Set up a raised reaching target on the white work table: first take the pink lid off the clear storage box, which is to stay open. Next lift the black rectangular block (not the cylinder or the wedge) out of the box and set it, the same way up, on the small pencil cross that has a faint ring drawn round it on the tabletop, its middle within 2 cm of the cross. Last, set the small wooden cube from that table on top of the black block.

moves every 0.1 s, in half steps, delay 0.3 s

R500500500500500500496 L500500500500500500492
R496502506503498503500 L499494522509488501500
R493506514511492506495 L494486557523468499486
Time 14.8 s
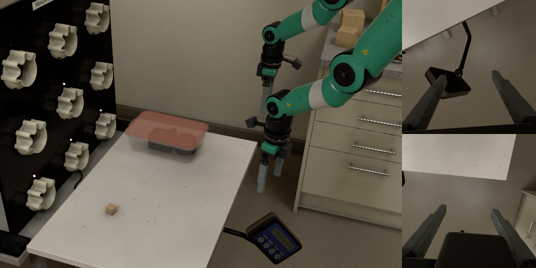C532 R562697612500600500530500595080e597593586 L555708522499600505559497580080e585604486

R486510523517488510500 L489476592538448497500
R484512529522484510495 L484464616547434493492
R479510533523482514500 L478452627554426490500
R475508533526482515496 L472440634559420486492
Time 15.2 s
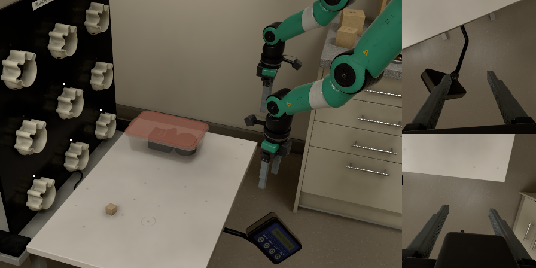C532 R561698613498600503529498596071e597594585 L555707526499599511552492585064e585604485

R474506531527480517500 L468428633561418480500
R470502532529478516496 L462416631565414474492
R469498530529478518500 L456404627569412468500
R467494529531476517495 L453394620573410462492
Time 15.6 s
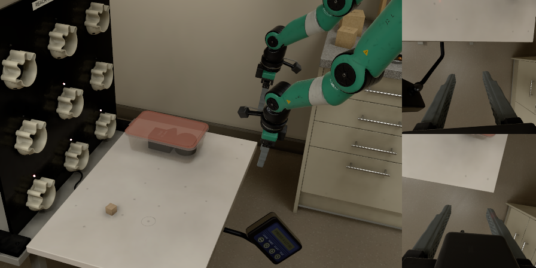C532 R558699617491599514520488597062e600596583 L551700545494593536516465592048e585604486

R467490525532476519500 L447384611575410457500
R464484524532474519496 L442374603578410449492
R463480520532472519500 L438366589582412443500
R461476516532472519495 L434362576584414438492
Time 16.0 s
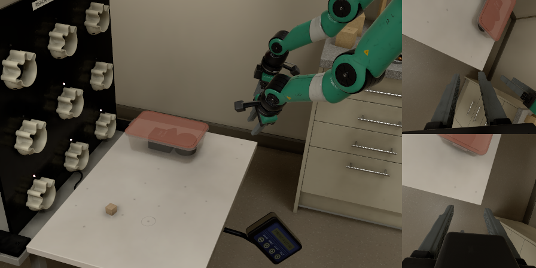C532 R553699622479594527510474596053e603599579 L544685564484577562468436570032e586604486

R461472510533470521500 L432360559588416432500
R461468506533470521496 L427360544590418427493
R461464499535470520500 L427364527593420423500
R461460495535468520496 L424368511596424420493
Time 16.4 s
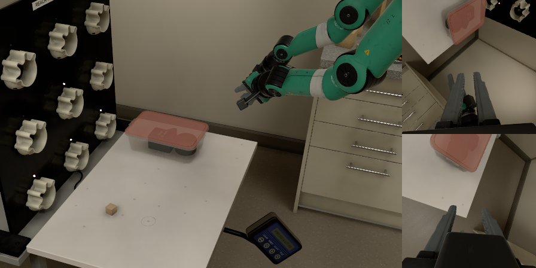C532 R548696625465586538500459591044e607603576 L534665578468552579427433515016e587605486

R460456489535468522500 L427376496599428416500
R464452483534466523500 L428386483602432413500
R466448476533466521500 L431398471604436412500
R467446468533466521500 L435412460606438411500
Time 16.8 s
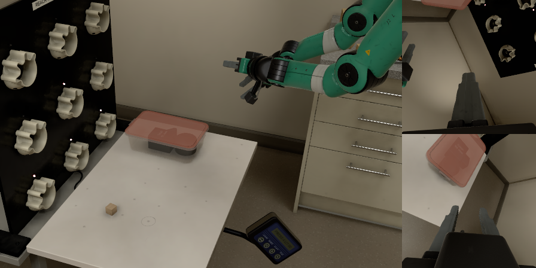C532 R542691625450574545491443582036e612606572 L523645583449527582414474455000e587605486

R467444464533466521500 L441430453606440411500
R471442458533466521500 L448446448606442411500
R473440453533466521500 L455462445606444411500
R477440447533466521500 L461476445606446411500
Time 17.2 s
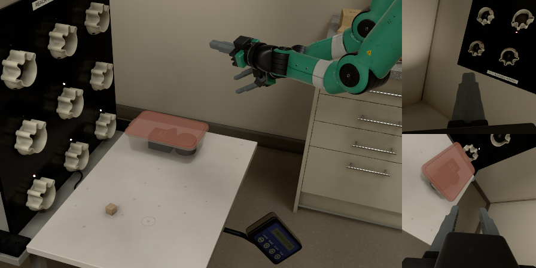C532 R536683621434559546485429569036e617608568 L512629578431512571439543433000e588605486

R479438440531466522500 L471492447604448412500
R483438435531466522500 L481506450602450413500
R488440431528466521500 L492518456598450415500
R492442430528466521500 L502528460595450416500
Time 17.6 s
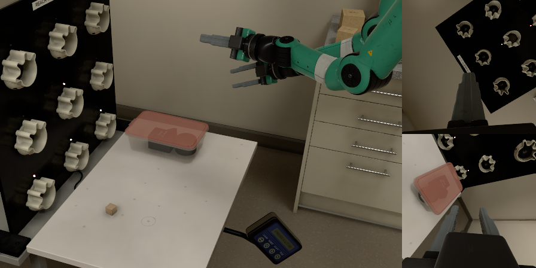C532 R532674614420543542482416552036e623610564 L505623570417512555488592463000e590605486

R495442426528466519500 L512536467591452418500
R498444425528466519500 L523542473587452419500
R501446421525466518500 L533546480582452422500
R506448421525468518500 L542548486576454424500
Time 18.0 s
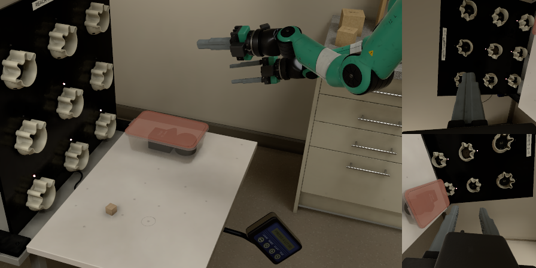C532 R530665604410528533484408536036e629611560 L504626563412525541534592518000e590605486

R508450421523468518500 L549548492570454425500
R512452421523470518500 L555548496564456427500
R515456424522472517500 L561546500559458429500
R516458426520472516500 L567542504553460432500
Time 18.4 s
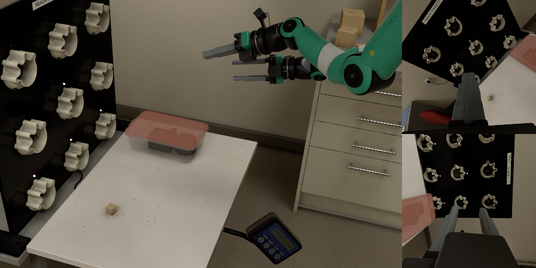C532 R531656592403516519488403520036e635612557 L508633560417543535555555563000e591606486

R518462429519474514500 L570538507548462434500
R519464431517474514500 L571532509543464438500
R516472445514480512500 L558524508531472450500
R511482465 L539516505519482468500
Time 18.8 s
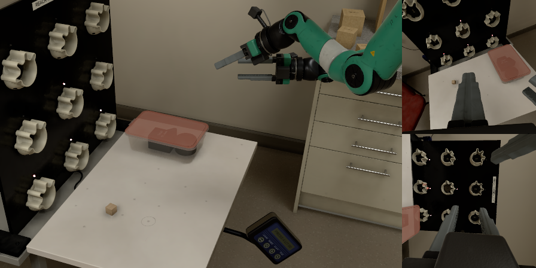C532 R533650580400506506494400508036e640612554 L518640560429561535550510586000e592606486

hold
hold
hold
hold
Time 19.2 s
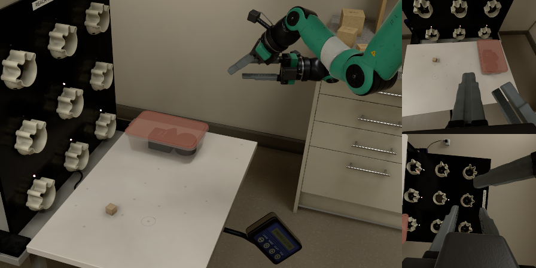C532 R536646572400500496500400500036e643612552 L526643561440571536536483592000e593606486

hold
B504497498
B513491491
B526481482
B537473475
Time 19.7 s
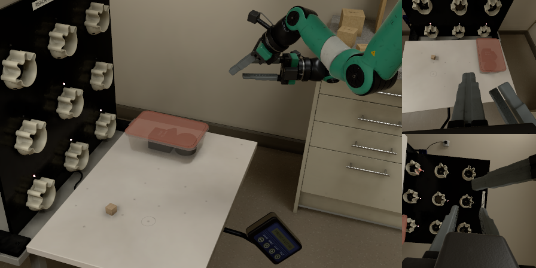C532 R536645572400500496500400500036e643612552 L527644561441572536535482592000e593606486

L497498503 B544467470
B547465468
B546466469
B540471473
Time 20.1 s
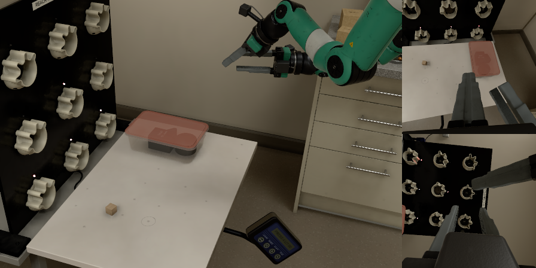C532 R531645588400500501500400500036e638612561 L522644578443572540540482590000e585606497

B530478479
B517487488
hold
hold
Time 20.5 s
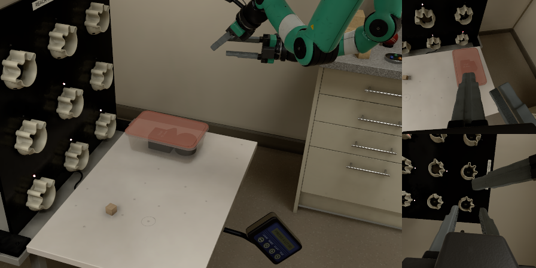C532 R525645614400500509500400500036e630612578 L515643605446572544547482586000e571606519

hold
hold
hold
hold
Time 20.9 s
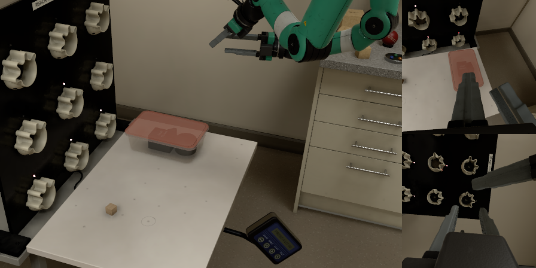C532 R525645617401500511500400500036e628612582 L514644608447572545549482586000e568606525

R500504500 L500504500
R500510500e500510500 L500510500e500510500
R500518500e500518500 L500518500e500518500
R500528500e502530499 L500528500e500530500
R500536500e502540499 L500536500e500538500
R500548500e500548500 L500546500e500548500
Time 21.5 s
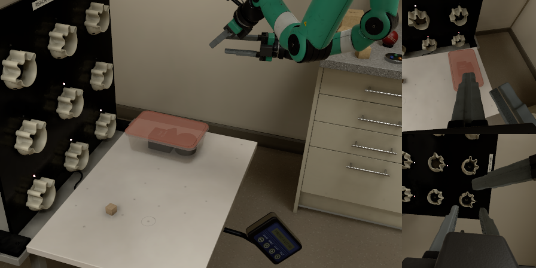C532 R525646617401500511500400500036e628612582 L514644608447572545549482586000e568606524

R500556500e498554501 L500556500e500554500
R500566500e495558504 L500564500e500558500
R500570500e493560505 L500570500e500560500
R500568500e495560504 L500570500e500560500
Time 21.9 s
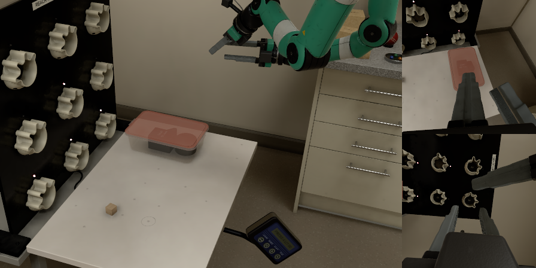C532 R525652617401500511500400500036e628617582 L514650608447572545549482586000e568611524

R500564500e498560501 L500564500e500560500
R500560500e500560500 L500560500e500560500
R500558500e500560500 L500558500e500560500
R500560500e500560500 L500560500e500560500
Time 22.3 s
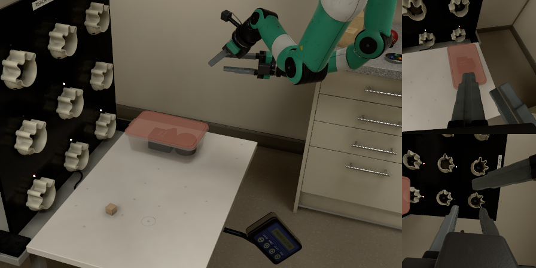C532 R525662617401500511500400500036e627626583 L514661608447572545549482586000e568620524

R500560500e500560500 L500560500e500560500
R500560500e500560500 L500558500e500560500
R500560500e500560500 L500560500e500560500
R500558500e502560499 L500558500e500560500
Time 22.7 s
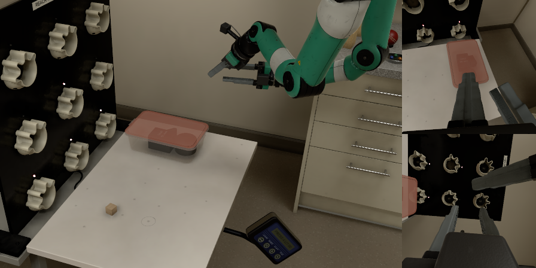C532 R525672617401500511500400500036e627635583 L514670608447572545549482586000e568629524

R500560500e500560500 L500560500e500560500
R500558500e500560500 L500560500e500560500
R500562500e498560501 L500562500e500560500
R500560500e500560500 L500560500e500560500
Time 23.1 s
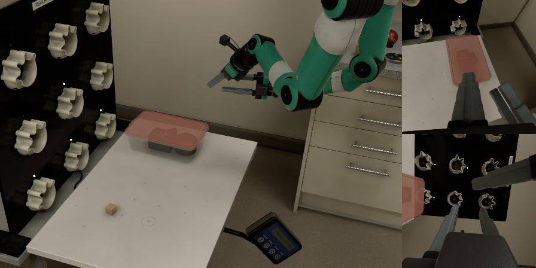C532 R525681617401500511500400500036e627644583 L514679608447572545549482586000e568639524

R500560500e500560500 L500558500e500560500
R500560500e500560500 L500560500e500560500
R500560500e502560499 L500558500e500560500
R500560500e500560500 L500562500e500560500
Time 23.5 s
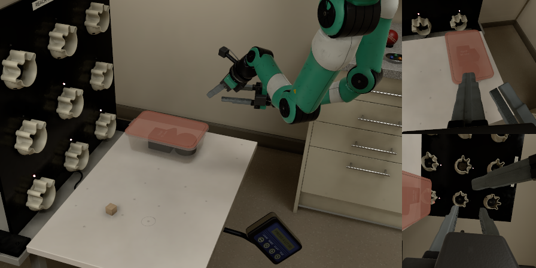C532 R525690617401500511500400500036e627653583 L514688608447572545549482586000e568648524

R500558500e500560500 L500558500e500560500
R500560500e500560500 L500560500e500560500
R500560500e500560500 L500560500e500560500
R500562500e500560500 L500562500e500560500
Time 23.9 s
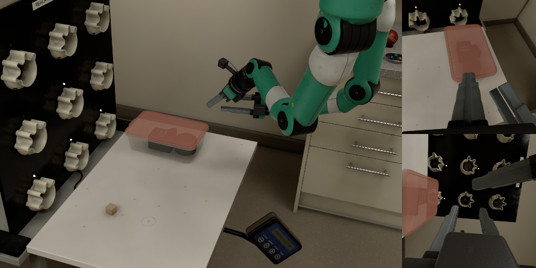C532 R525699617401500511500400500036e627663583 L514697608447572545549482586000e568657524

R500560500e500560500 L500560500e500560500
R500560500e500560500 L500560500e500560500
R500560500e500560500 L500560500e500560500
R500558500e502560499 L500558500e500560500
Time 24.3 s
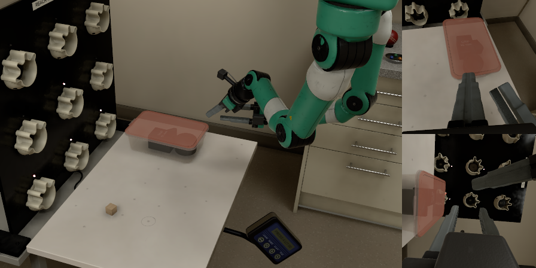C532 R525708617401500511500400500036e627672583 L514707608447572545549482586000e568666524

R500560500e500560500 L500560500e500560500
R500560500e500560500 L500560500e500560500
R500560500e500560500 L500558500e500560500
R500560500e500560500 L500560500e500560500
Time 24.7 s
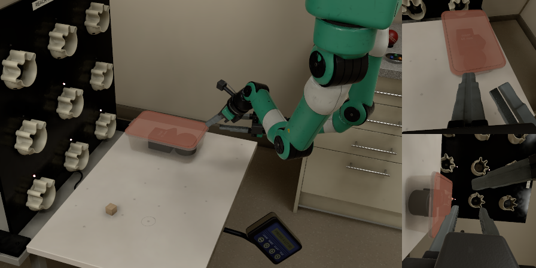C532 R525718617401500511500400500036e627681583 L514716608447572545549482586000e568675524

R500556500e502560499 L500556500e500560500
R500552500e505560496 L500552500e500560500
R500544500e508556494 L500544500e500556500
R500534500e507544495 L500534500e500544500
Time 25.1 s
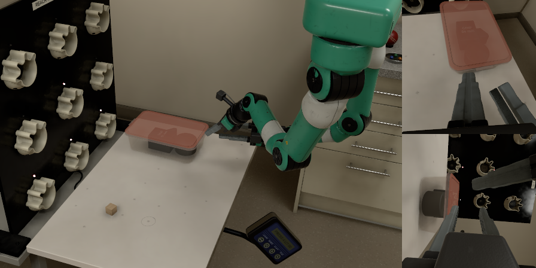C532 R525727617401500511500400500036e627690583 L514725608447572545549482586000e568685524

R500524500e503530497 L500524500e500530500
R500514500
R500508500 L500508500
hold
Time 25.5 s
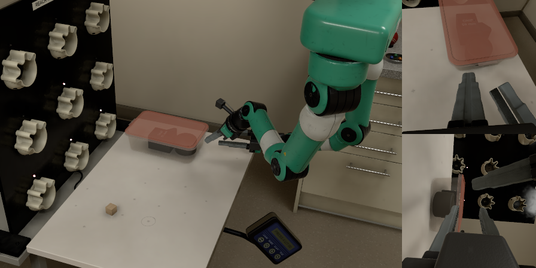C532 R525733617401500511500400500036e628699582 L514731608447572545549482586000e568693524

hold
hold
R468516511 L490532513505506502500
R438530524 L482564525513510505500
R419532530 L474588535518514506500
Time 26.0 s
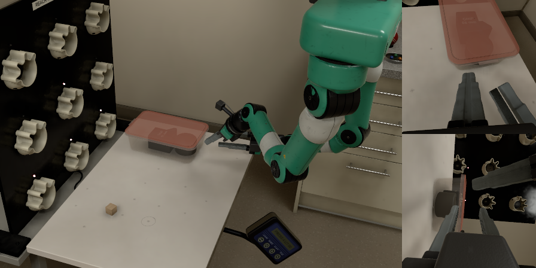C532 R525735617401500511500400500036e628701582 L514733608447572545549482586000e568695524

R419526530 L471592539520516507500
R434516524 L473582533517514504500
R448510520 L474568526512510503500
R466504512 L474550520509508501500
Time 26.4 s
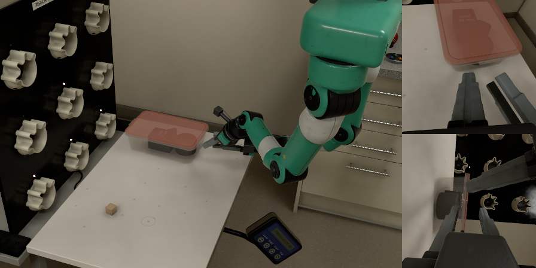C532 R518738620401499511501400500036e620701587 L512740611447569550552480583000e567695524

R482502508 L474538515
L482524510
hold
hold
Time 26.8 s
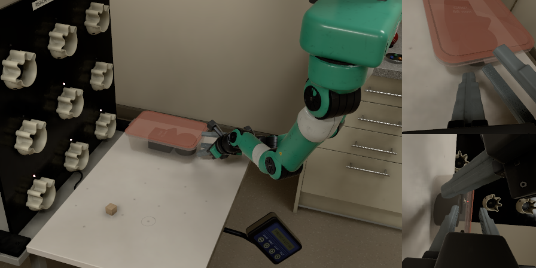C532 R509739623401500511500400500036e610700594 L508751616449564558557475578000e564693527

R500500500500500500464
hold
L498500501
hold
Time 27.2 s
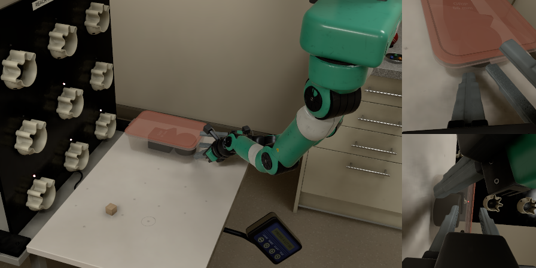C532 R508740623401500511500400500036e609699594 L506754617450563560558474577000e562692530

hold
hold
hold
hold
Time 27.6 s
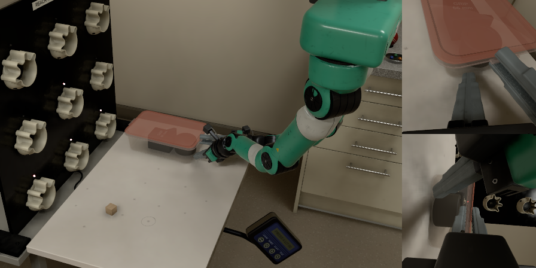C532 R508739623401500511500400500009e609699594 L505754617450563560558474577000e562691530

R502502499 L496500502
R506502499501498497500 L496500502501500502500
R506500499 L496502502
R508496499 L496504502
R508490499 L496506502
R508486499
R506482498
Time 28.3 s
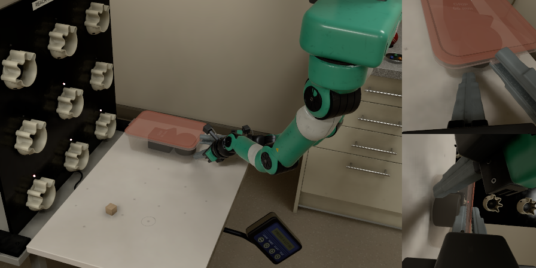C532 R508739623401500510500400500009e610700594 L505754617450563560559474577000e562691530

R504486498 L498502501
R499490498 L504498498
R494488502499500503500 L512492493
R494474502501500508500 L522484480500498500500
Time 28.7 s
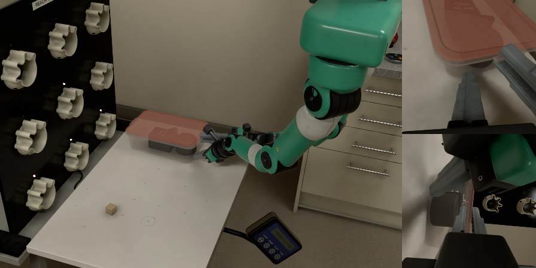C532 R509738623401501510499400500009e612700593 L505754617450562560559474577000e561691530

R496460502501500513500 L525480467498498501500
R500462500 L520484470
R502474499501500508500 L511490480
hold
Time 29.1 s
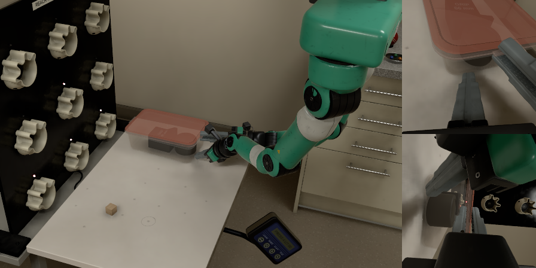C532 R508735624400500510500400500009e612700592 L507753616450563559558474577000e563692528

L501498497
hold
hold
R502496499501500502500 L490470467491490499500
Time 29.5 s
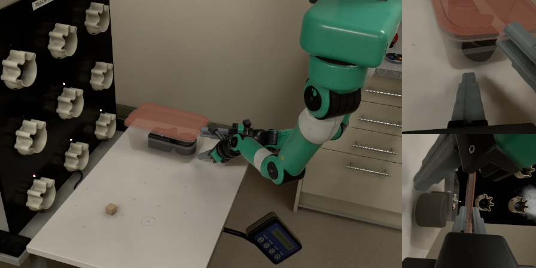C532 R508731623401495510504400499009e613700592 L509751613449563559558475577000e566695524

R504490498 L478442433480480498500
R507484495500500504500 L465420402472472497500
R507480491 L452418388472468495500
R500482478500500504500 L434432385476464495500
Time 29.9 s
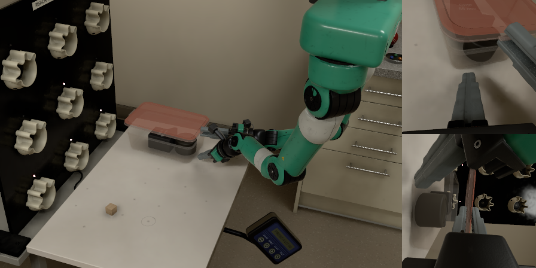C532 R509731623401495510505400499009e613700592 L508750611448564557557476579000e566695523

R491488463502498504500 L415448386480462493500
R482494442501494502500 L398466389484460494500
R473498427500492500500 L389478393489460494500
R466498410500488500500 L385488393491458495500
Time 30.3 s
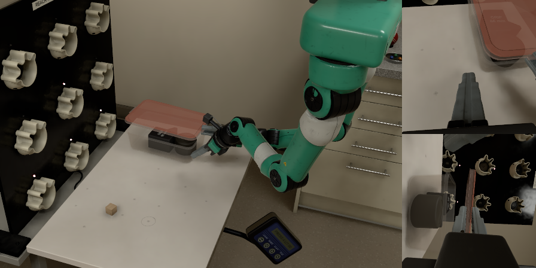C532 R509728622401494510506400499009e616701590 L501738594442572538542486590000e567697518

R461500399500486500500 L387492392491458495500
R456500386500486500500 L390492386493460494500
R455500378500484500500 L398490383493460494500
R451500369499484498500 L406490377495460493500
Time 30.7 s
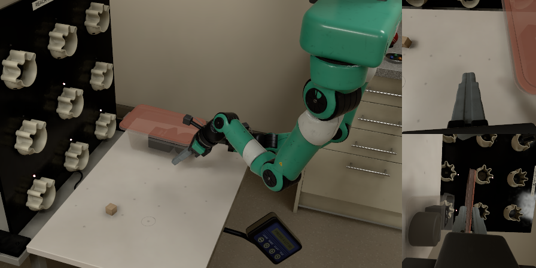C532 R505728610400493506507400500009e616701589 L485734578439576522522490597000e562696518

R451506364501484497500 L413490372495460493514
R454526376502484488500 L418490370495460493506
R462556395502486480500 L421490366495462493514
R475586430502490469500 L429490363495462493500
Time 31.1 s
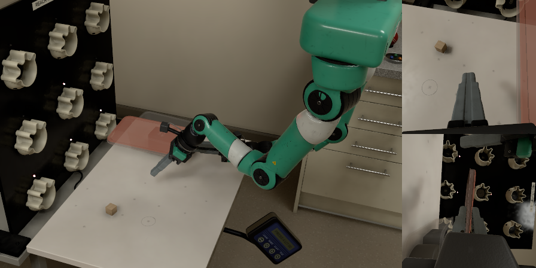C532 R499728592400494499506400500009e613700587 L470733560439579506501493600000e554694518

R488602462502496460514 L436488360497462493532
R496594484503498455508 L445488356497462493500
R499574494502500454509 L453486355497462493529
R499554498504500453500 L461486353497462493500
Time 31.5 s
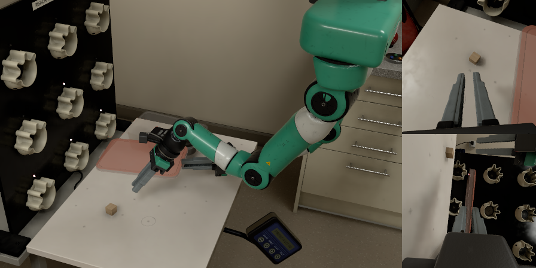C532 R493736577400505492495400500009e606699585 L458732539442581493481495598021e547692515

R500542500503500451500 L465486352497462493532
R502536499504500448500 L469486350499462492500
R502532499503500446500 L469486357499464494500
R503526501504500448500 L479490394498474496500
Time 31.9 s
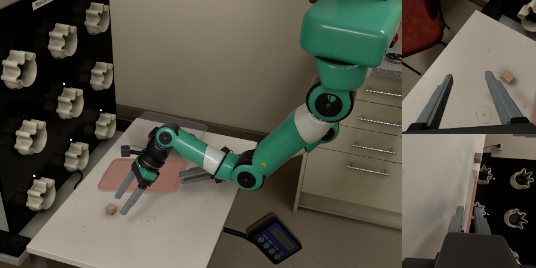C532 R493748576404528492472404498018e604699584 L451730517448583481462497592064e540689511

R505518502503500451500
R512514502502500458500
R519508503501500467500 L499500494
R527502502501500478500
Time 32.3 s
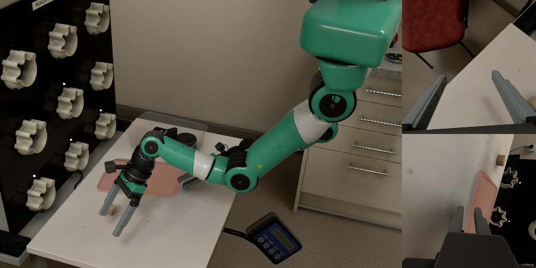C532 R493753575416553493447415496018e603698584 L447728496455585472446499584080e534686505

R538494501
R556464504501500497500
R567438504500500504500
R556438504
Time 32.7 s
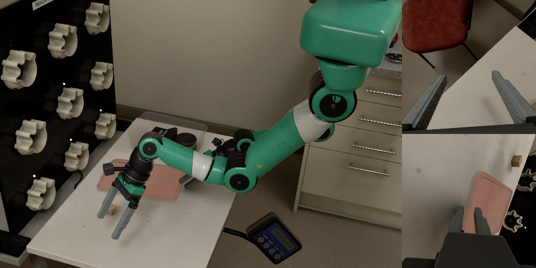C532 R495754576426567494433426495018e600698584 L447728495455585471445500584080e533686504

R536460502500500504500
R513482501
hold
hold
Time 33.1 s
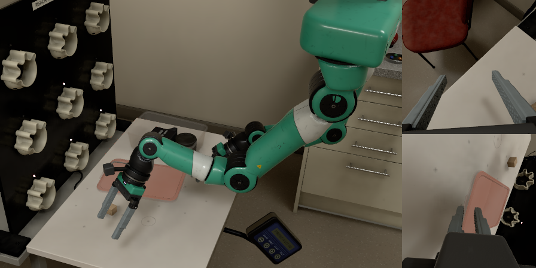C532 R505746576426566494434425495018e610700585 L447728495455585471445500584080e533686504

hold
hold
B499501495
B499501486
B499501476
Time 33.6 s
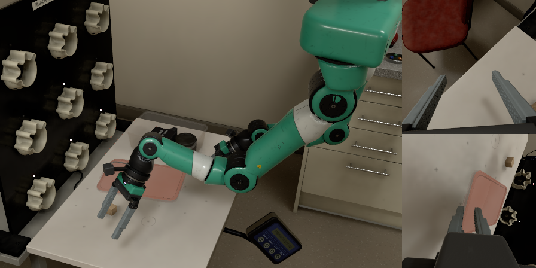C532 R505745576425566494434425495018e612700585 L447728495455585471445500584080e533686504

B499502466
B498503456
B498503447
B497503439
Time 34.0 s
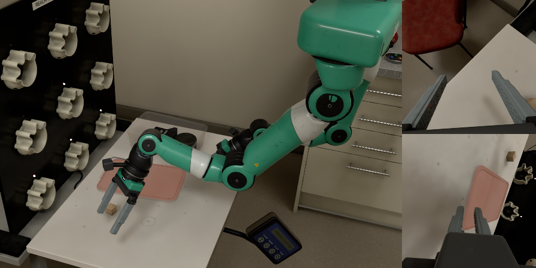C532 R507745580425566497434425498018e614700584 L445728501454585473449500586080e532686506

B497504432
B497505426
B497505422
B497505419
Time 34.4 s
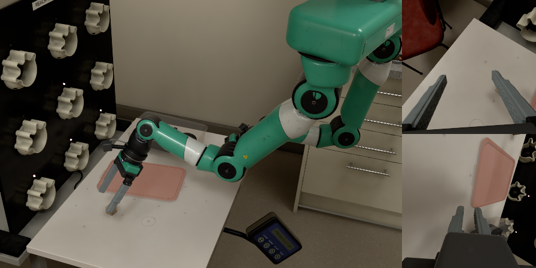C532 R515745593425566509435425508018e620700580 L441728525450585481463500593080e528686515

B497505416
B497505415
B497505416
B497505418
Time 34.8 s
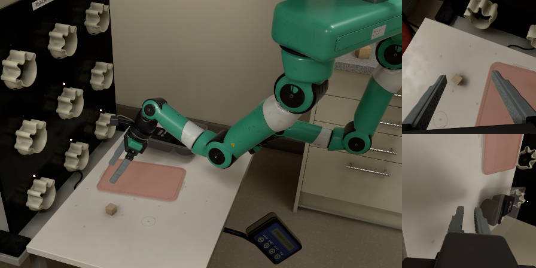C532 R529745609429566526438425523018e629700573 L441728559447585492485500599080e524686529

B497505420
B497504425
B497504430
B497503437
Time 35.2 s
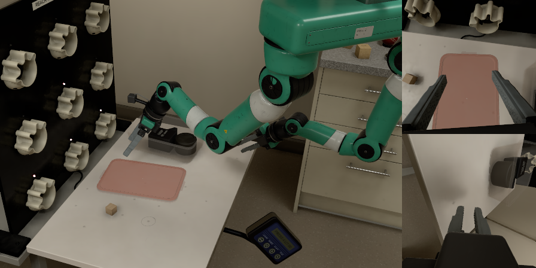C532 R547745621437566542445425537018e635700563 L450728594447585505509500600080e523686546

B498503445
B498503453
B498503462
B499502472
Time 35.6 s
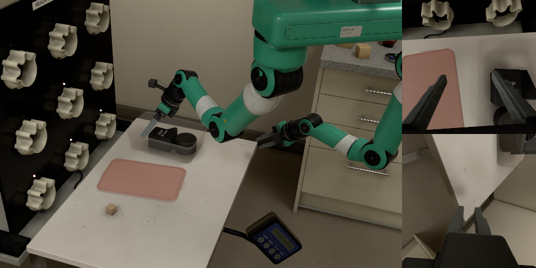C532 R564745628447566553454425547018e639700553 L464728620449585515528500596080e526686559

B499501483
B500500493
hold
hold
